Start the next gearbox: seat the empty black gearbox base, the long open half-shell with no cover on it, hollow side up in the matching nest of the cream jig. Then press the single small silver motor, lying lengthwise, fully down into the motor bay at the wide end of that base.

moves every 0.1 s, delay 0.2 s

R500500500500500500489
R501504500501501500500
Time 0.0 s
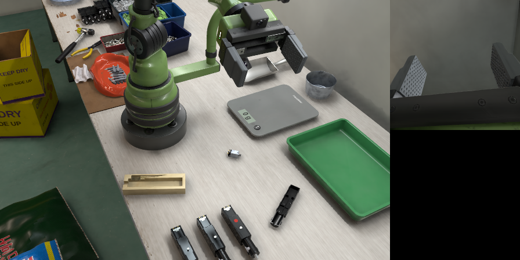C542 R526578370534526410594500535094

R502510500503503500483
R506523500507508499500
R509537500511513499489
R512552500515518499500
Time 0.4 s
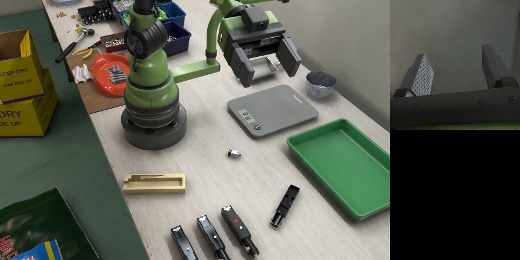C542 R527581370531529410595499533071

R515564500518522498488
R517571501521525498500
R517575502522526498494
R518577503523526498500
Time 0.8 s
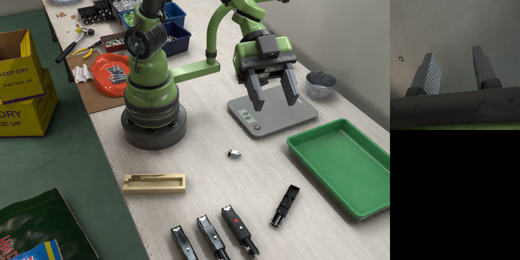C542 R531599370512545411599493510048

R518577504523526498500
R519577504523526498500
R519577505523526498500
R518575505522525497500
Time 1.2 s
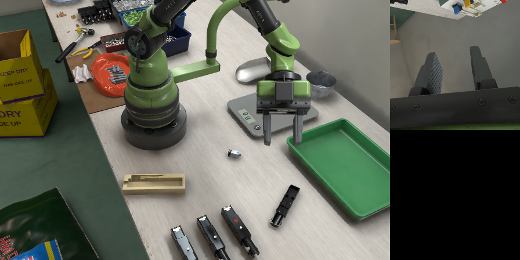C542 R537624370489565425597492479042

R517572504520523497500
R515564503516519498500
R511554503512514498500
R507541502508509499500
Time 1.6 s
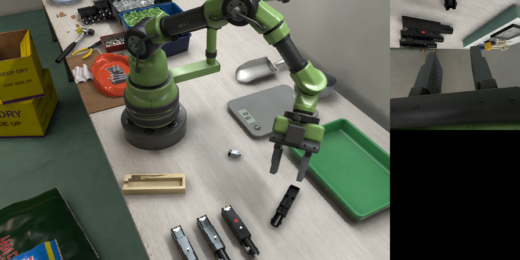C542 R543647372473580446588497452042

R504527501
R502516500
hold
hold
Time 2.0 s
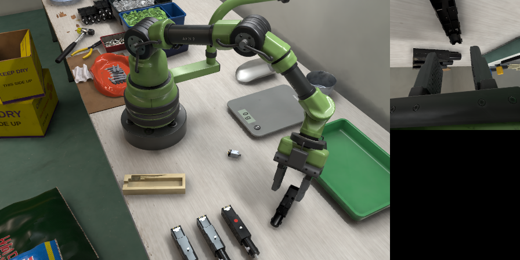C542 R544658372470583454584500446042

hold
hold
R500503500
R500506500
R500511500
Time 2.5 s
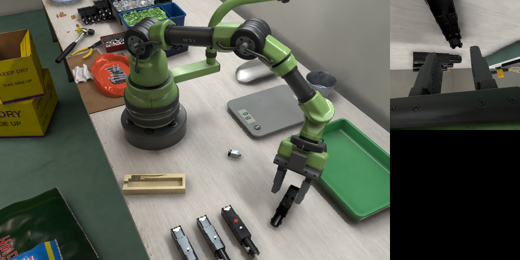C542 R545659372470584454584500446042

R500515500
R500517500
R500517500
R500513500500500499500
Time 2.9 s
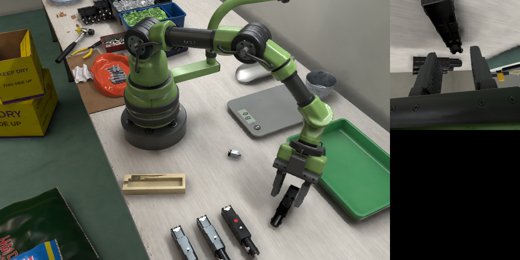C542 R544663372470584454584500446042

R500509500
hold
hold
hold
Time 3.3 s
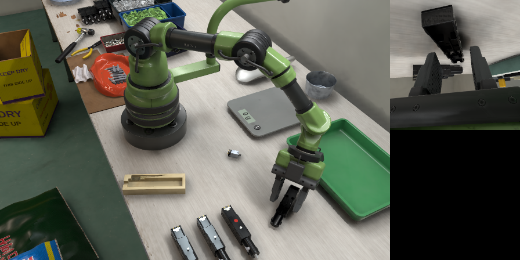C542 R545666372471584454584500446042

R500500500500500500492
hold
R500500500500500500492
hold
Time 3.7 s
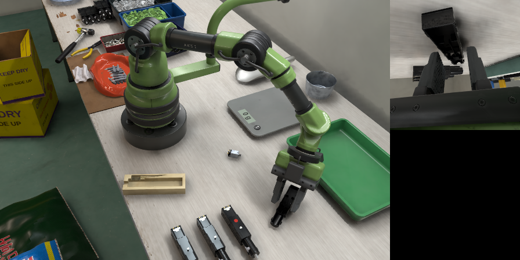C542 R545666372471584454584500446034

R500500500500500500492
hold
R500500500500500500492
hold
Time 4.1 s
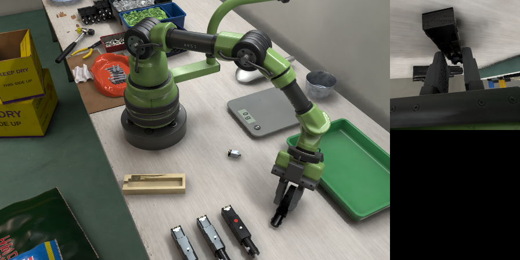C542 R545666372471584454584500446022

hold
R500496500
R499491500
R498483500500501500500
R494477501500502500500
R485474503500506500500
R474475506500510500500
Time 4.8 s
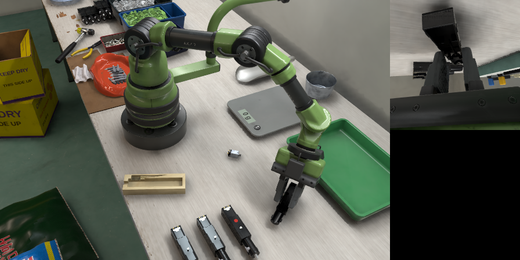C542 R544662372470584454584499445022

R459481509500516500500
R446487512500520500500
R437493514500523500500
R432497515500526500500
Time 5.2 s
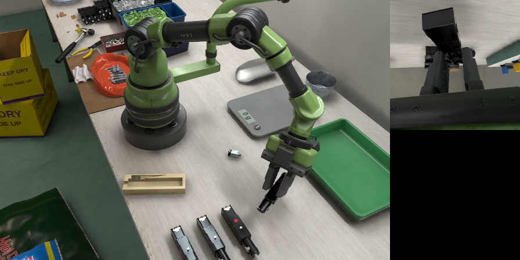C542 R533655375465584459575499434022

R430499516500527501500
R430500516501527501500
R430501516501527501500
R430502516500527501500
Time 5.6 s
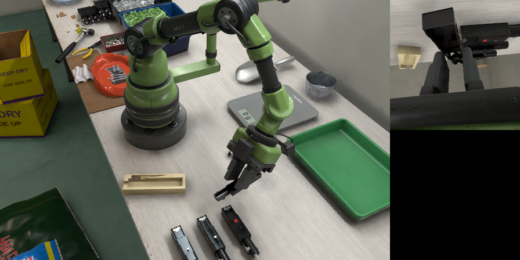C542 R512655379455584470554499416022

R430503517500527501500
R431504517500527501500
R434506516501525501500
R439507515501523501500
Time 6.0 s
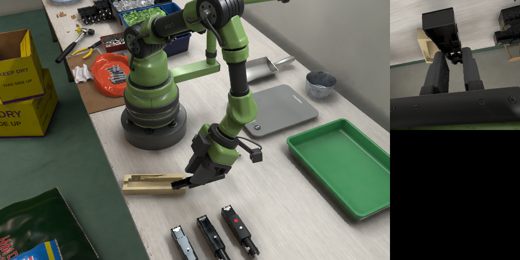C542 R490656385448584484527499404022

R451509513501519501500
R463510511501515501500
R477510507
R488508503500505500500
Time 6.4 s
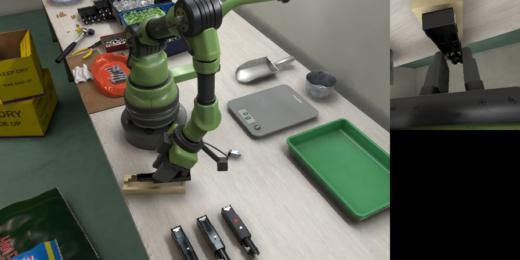C542 R473658389445584497505500400022

hold
hold
hold
hold
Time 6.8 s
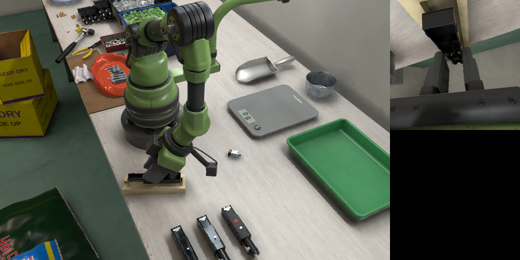C542 R470660390445584500501500400022

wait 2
R500501499
R500502499
R500503499
R500504500
R500506500
R500507500
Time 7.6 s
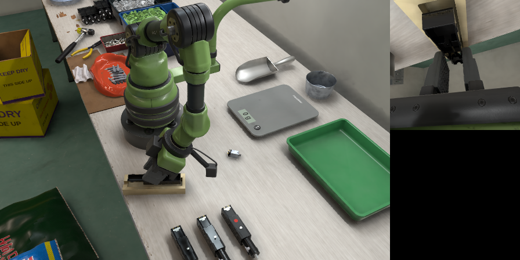C542 R470661389445584500501500400022

R500507500
R500506500
hold
hold
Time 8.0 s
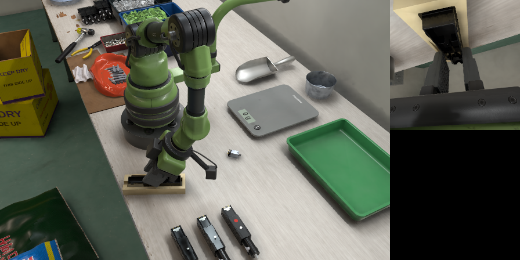C542 R470663389445584500501500400022

hold
hold
R500500500500500500514
R500500500500500500510
hold
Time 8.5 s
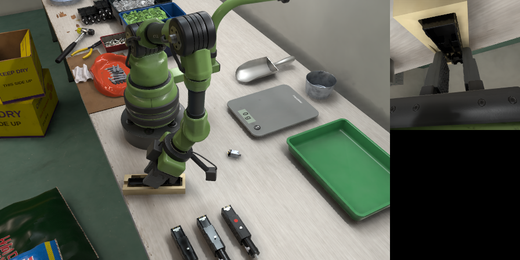C542 R470663389445584500501500400022

hold
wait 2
R500496500
R501492500
R506487503500502496500
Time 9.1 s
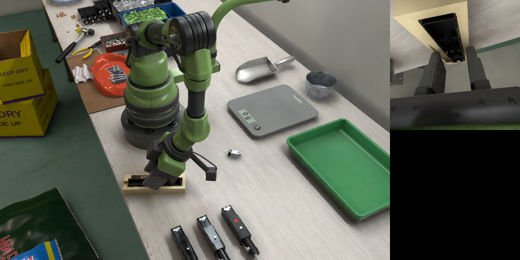C542 R470663389445584500501500400032

R513485507501505492503
R526487515501510483500
R539491521501514475500
R554496525499517468500
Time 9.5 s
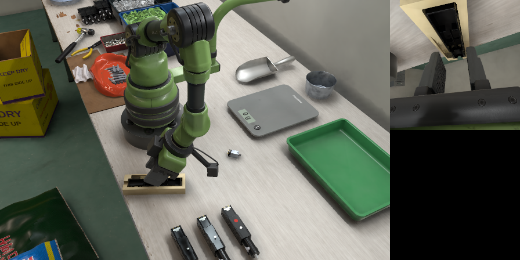C542 R472660391450586502498501400035

R564500526497518464503
R565501526495516465500
R560501525496514469500
R557501525497512472500
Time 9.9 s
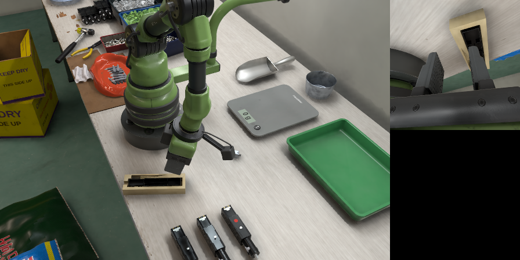C542 R489658398482598506481503402038

R560501529497509471500
R563501531495506471500
R558502528492502474500
R548503522489499480500
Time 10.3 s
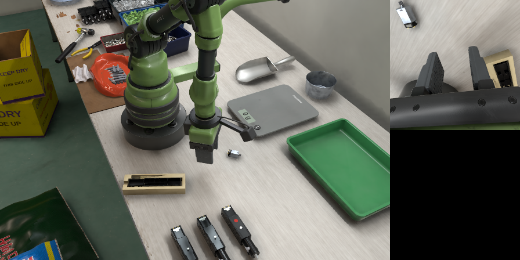C542 R508658406514599502470506405038

R533505514490498486500
R521505509493498491500
R511504505496498495500
hold
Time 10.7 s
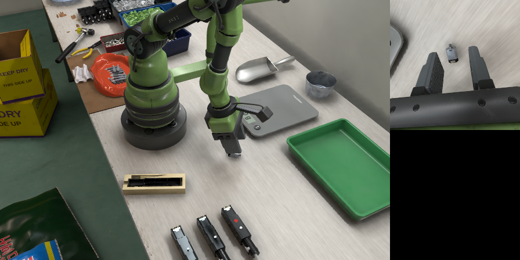C542 R523659413534594491471501404038

hold
hold
hold
R500503500
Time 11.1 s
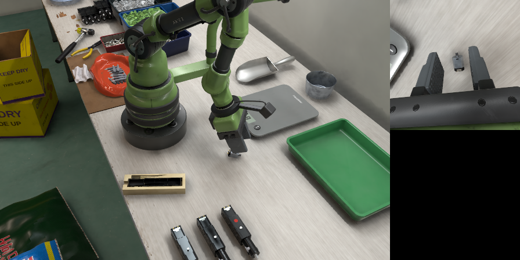C542 R525660414537592489472500404038

R500506500
R499511500
R499515500
R499516500
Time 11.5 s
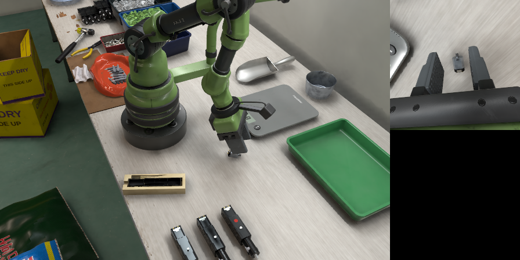C542 R525662414537592489472500404038

R499516500
R500512500
R500508500
hold
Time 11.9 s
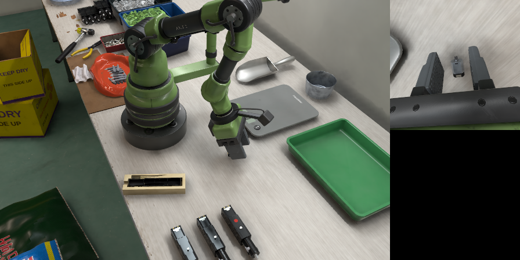C542 R525667414537592489472500404038

hold
hold
R500500500500501500492
hold
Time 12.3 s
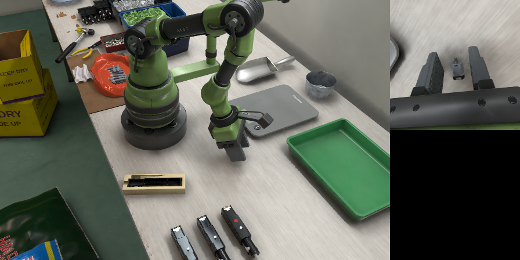C542 R525668414537592489472500404038

R500500500500500500492
hold
R500500500500500500492
hold
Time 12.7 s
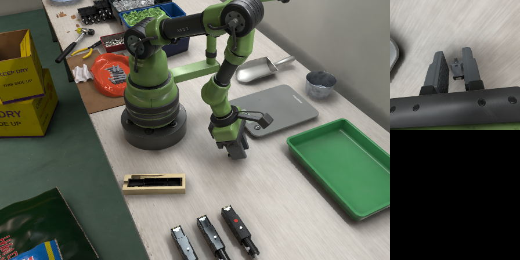C542 R525668414537592489472500404023

R500500500500500500492
hold
hold
hold
R500496500
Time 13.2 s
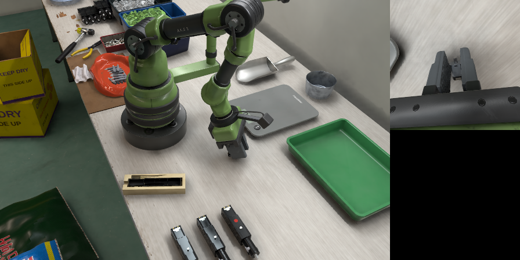C542 R525668414537592489472500404018

R500492499
R499485498500502500500
R498480497500506500500
R497478493500514500500
R495480488500523500500
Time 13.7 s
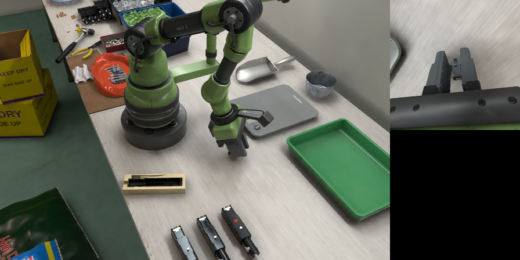C542 R524665413537592489471500404018

R490486483500533500500
R486492479500542500500
R481497478500547500500
R477499479500550500500
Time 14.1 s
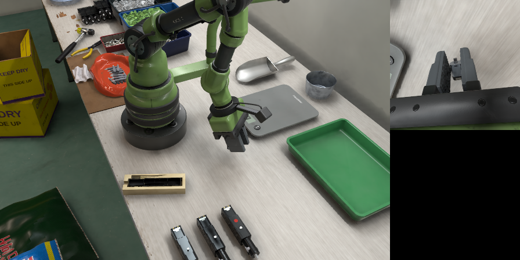C542 R522659409533592480447500415018

R473500481500551500500
R470500482500552500500
R466500484500552501500
R464500486500552501500
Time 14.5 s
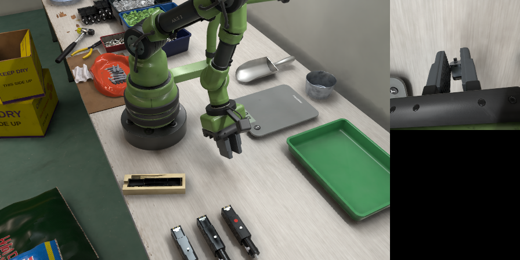C542 R515658403518592466411501455018

R462500488499552501500
R462500490499552500500
R462500491500552500500
R463500490500552500500
